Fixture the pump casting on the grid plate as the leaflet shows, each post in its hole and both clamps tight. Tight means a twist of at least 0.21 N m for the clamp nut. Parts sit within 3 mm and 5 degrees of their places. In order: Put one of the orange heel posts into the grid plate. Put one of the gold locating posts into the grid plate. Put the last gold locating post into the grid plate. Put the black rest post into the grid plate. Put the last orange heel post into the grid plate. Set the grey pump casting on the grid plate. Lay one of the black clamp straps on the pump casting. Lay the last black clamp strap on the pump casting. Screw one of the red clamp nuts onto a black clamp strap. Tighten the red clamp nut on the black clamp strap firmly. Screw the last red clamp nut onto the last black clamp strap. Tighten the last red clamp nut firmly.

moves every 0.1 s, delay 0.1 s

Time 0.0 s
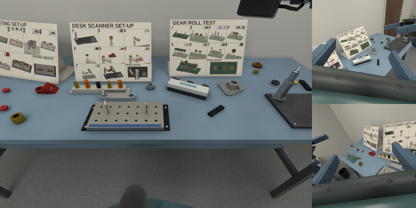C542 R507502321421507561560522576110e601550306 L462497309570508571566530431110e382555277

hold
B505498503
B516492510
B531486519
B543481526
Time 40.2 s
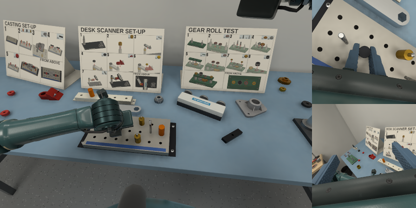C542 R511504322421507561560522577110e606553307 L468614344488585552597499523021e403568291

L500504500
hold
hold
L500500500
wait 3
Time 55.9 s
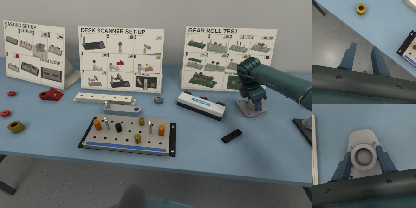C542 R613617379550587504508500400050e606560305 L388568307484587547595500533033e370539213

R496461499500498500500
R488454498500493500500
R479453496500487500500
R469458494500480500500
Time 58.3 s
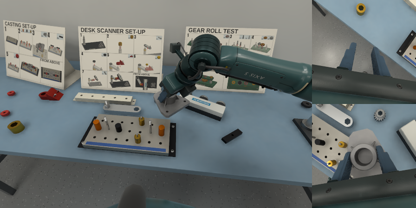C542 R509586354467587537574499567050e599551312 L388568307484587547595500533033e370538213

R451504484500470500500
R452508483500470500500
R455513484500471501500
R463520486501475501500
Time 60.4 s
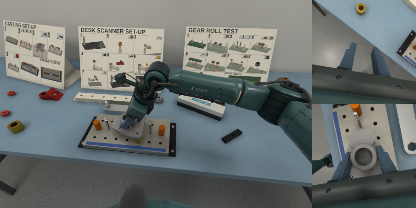C542 R476604342450587505510499600050e576562319 L388568307484587547595500533033e370538213

hold
R501501500
hold
hold
R500499500
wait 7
R500500500500500500512
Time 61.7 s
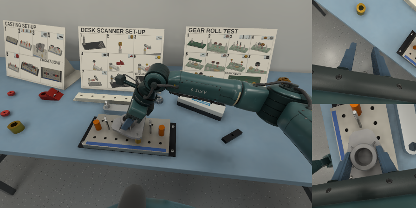C542 R476604342450587505510499600050e576562319 L388568307484587547595500533033e370538213

hold
hold
hold
R500499500
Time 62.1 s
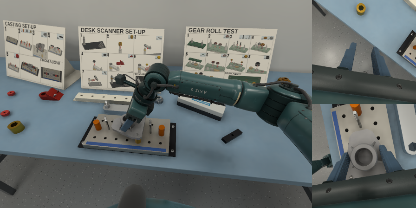C542 R476604342450586505510499600062e576562319 L388568307484587547595500533033e370538213

R500495500
R501488500500501500500
R506478500500504500500
R513471500500510500500
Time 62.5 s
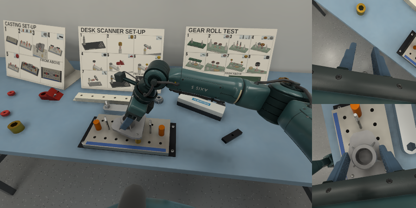C542 R476601342450587506511499599062e576561319 L388568307484587547595500533033e370538213

R524476501500519500500
R535487502500527499500
R541494502500531499500
R542497501499532499500
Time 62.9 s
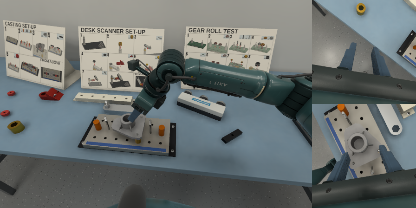C542 R488593343455587521540499592062e584556318 L388568307484587547595500532033e371538213

R542500501499533500500
R542501501499533500484
R543502500499532499500
R543502500499532499500
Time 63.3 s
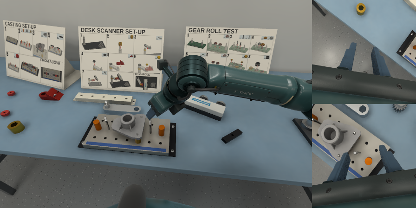C542 R505592343469587538577500564057e595556313 L388568307484587547595500533033e370538213

R543502500500532500500
R543502499500532500500
R543502499499532500500
R543502498499532499500e512496492
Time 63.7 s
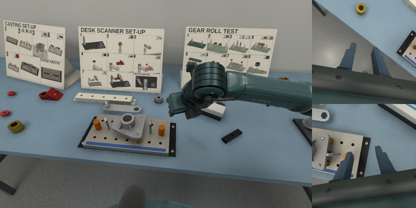C542 R523593343489587547597500523046e603556308 L388568307484587547595500533033e370538213

R544502498499533499500
R544502497499532500500
R543503497499532500500
R543504496499532500500
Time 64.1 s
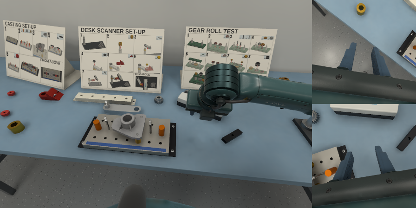C542 R542594342511588546597501476046e609555304 L388568307484587547595500533033e371538213

R542505496499532500500
R541507496499531500500
R541511496500531500500e512498488
R539516495500529500500e512493488
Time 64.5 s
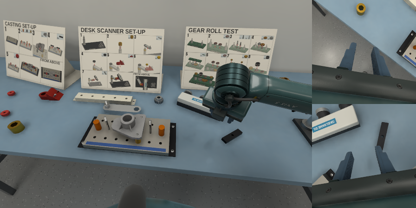C542 R559597341529589536577500436046e614556299 L388568307484587547595500533033e370538213

R533522496500525500500e510497489
R525526497500520500500
R514524498499511500500
R505516499500504500500
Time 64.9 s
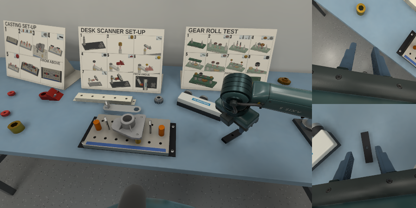C542 R572606339539589524551501414046e618556294 L388568307484587547595500533033e370538213

R501508499
hold
hold
R500501500500500500488
R501506501
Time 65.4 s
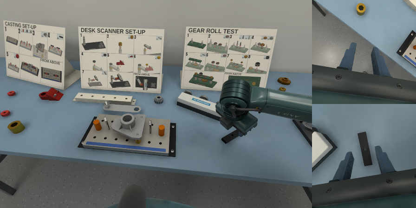C542 R572609339540589523550501413046e619557294 L388568307484587547595500533033e370538213

R503512502
R505520503499499500500
R506525503
R505524502
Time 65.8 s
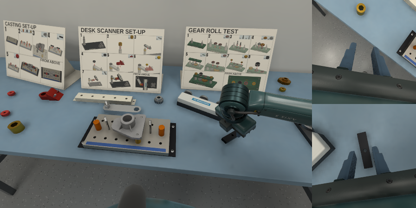C542 R573614340540589523550500413034e619559293 L388568307484587547595500533033e371538213

R504517502
R502509501
hold
hold
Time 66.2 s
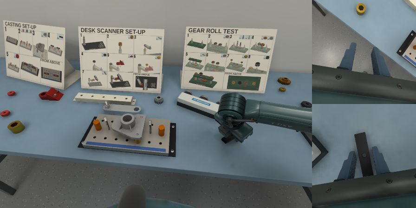C542 R575622341540589523550500414034e619561292 L388568307484587547595500533033e370538213

R500500500500500500466
hold
hold
hold
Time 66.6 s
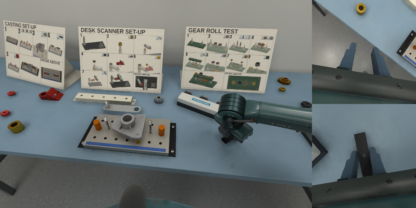C542 R575622341540589523550500414022e619561292 L388568307484587547595500533033e370538213

hold
hold
R500494500
R499486500
R497473501501498500500
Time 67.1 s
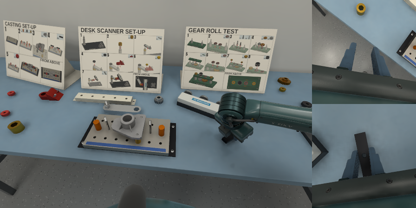C542 R575620340540589523550500414022e619561292 L388568307484587547595500533033e370538213

R493462501501495500500
R482456502500489500500
R470457504499482500500e491486515
R458464505499475500500e486487520
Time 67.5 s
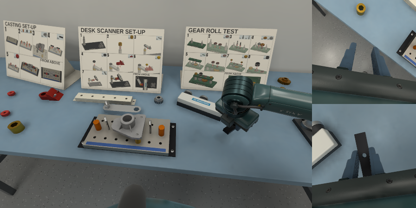C542 R570605341536589528560500420022e619557293 L388568307484587547595500533033e370538213

R451473505500471500500
R448481504500469500500
R447487504500468500500
R446492505500467500500
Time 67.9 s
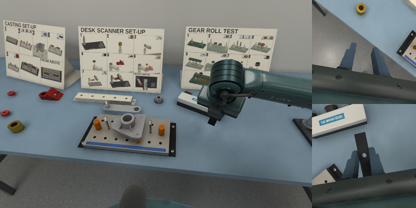C542 R550594343522589540587500451022e612553302 L388568307484587547595500533033e370538213

R446496504500467500500
R445497504500468500500
R446498503500468500500e476498516
R446498502500467501500e476497514
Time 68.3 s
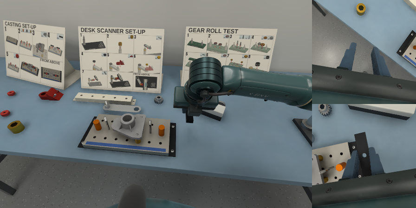C542 R527592344503589545600499497022e601553310 L388568307484587547595500533033e370538213

R446498502500467501500e476498513
R446498502500468501500e473499513
R446498501500468500500
R446499501501467500500
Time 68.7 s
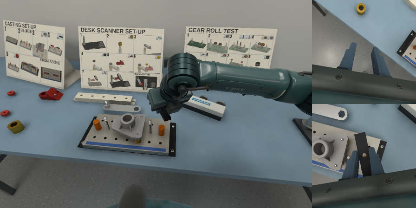C542 R504592345482589541591499542022e591552316 L388567307484587547595500533033e370538213

R446499500501467501500
R447499500500467501500
R448499500500468501500
R448500500500468501500
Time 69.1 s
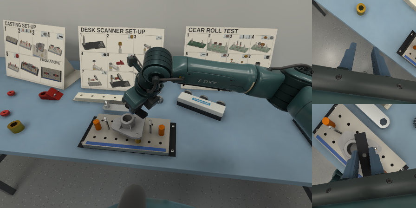C542 R482591345465589529561499579022e578552320 L388567307484587547595500533033e370538213

R449502499500468500500
R454504499500471500500
R460506499500475501500
R474509500500483501500
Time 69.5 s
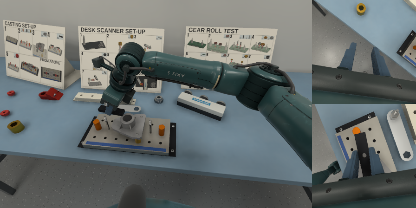C542 R462592344456589511521498598022e561553322 L388567307484587547595500533033e371538213

R487511500500492501500
hold
R500502500500499500500
hold
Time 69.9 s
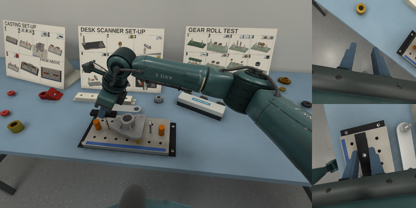C542 R457596344454589506510498600022e554555322 L388567307484587547595500533033e370538213

hold
R500500500
R500501500499501500500
R500503500
R500504500
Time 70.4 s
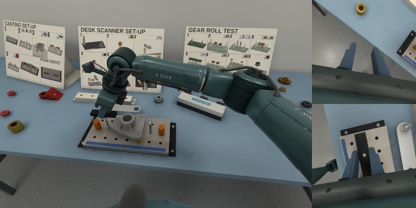C542 R457596344454589505510499600022e554555322 L388567307484587547595500533033e370538213

R500505500500500501500
R500505500
R500505500
R500506500
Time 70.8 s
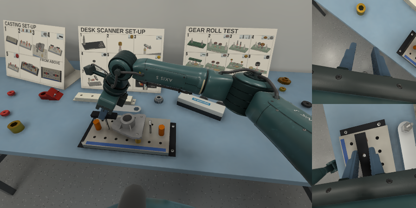C542 R457598344454588505510499600022e555556322 L388567307484587547595500533033e370538213

R500505500
R500504500
R500505500
R500505500
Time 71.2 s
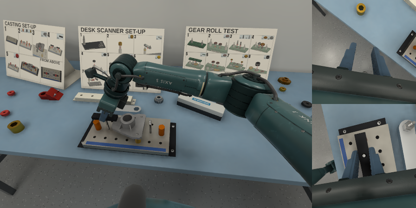C542 R457601344454588505510499599022e555558321 L388567307484587547595500533033e370538213

R500505500
R500505500
R500506500
R500505500
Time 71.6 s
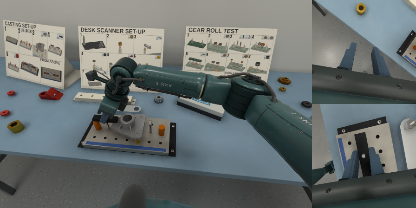C542 R457603344454588505510499600022e555559321 L388567307484587547595500533033e370538213

R500507500
R500505500
R500504500
hold
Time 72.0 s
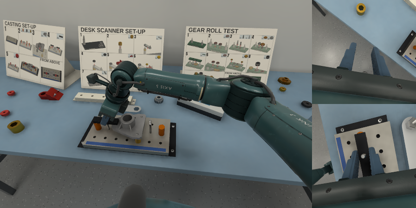C542 R457605344454588505510499600022e555560321 L388567307484587547595500533033e370538213

R500501500
hold
hold
R500501500500500500512
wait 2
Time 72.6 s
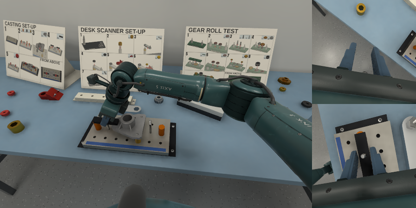C542 R457606344454589505510499600031e555560321 L388567307484587547595500533033e370538213

hold
R500497500
R500492500
R502482501500501500500
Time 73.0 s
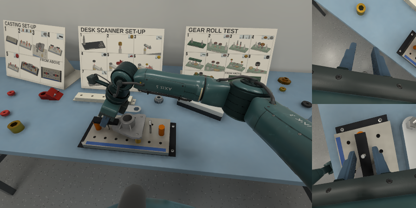C542 R457605344454588505510499600034e555560321 L388567307484587547595500533033e370538213

R507471502500502500500
R518467504500505500500
R533470508500508500500
R545478511500511501500
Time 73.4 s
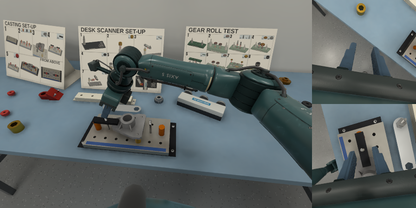C542 R462594345454588508515499599034e558555322 L388567307484587547595500533033e371538213

R551485512500512501500
R552491512500513501500
R553495512500513500500
R553497512499513500512
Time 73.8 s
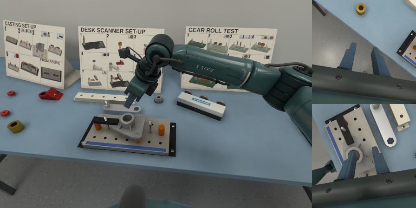C542 R483588350455588516532499595034e576552320 L388567307484587547595500532033e370538213

R553499512499513500500
R553500512500513500500
R554501512501513500500
R554500512500513501500e537495478
